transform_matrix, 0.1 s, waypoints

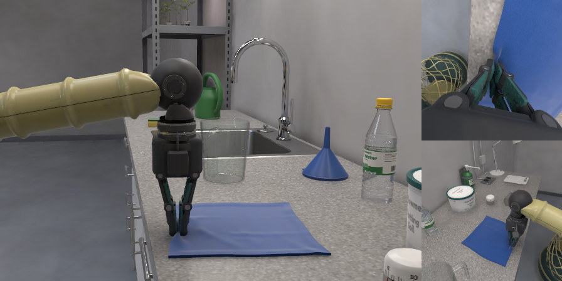R 496 -528 20, 0 -1 -100, -11 -99 1, 4. Camera -244 -424 298, 96 -21 -18, -21 -98 1
matrix: 0.994 -0.106 0.001 0.496 -0.106 -0.994 -0.009 -0.528 0.002 0.009 -1.000 0.020; gripper: 0.004

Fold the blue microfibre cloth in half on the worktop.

matrix: 0.995 -0.103 -0.001 0.495 -0.103 -0.995 -0.009 -0.530 0.000 0.009 -1.000 0.018
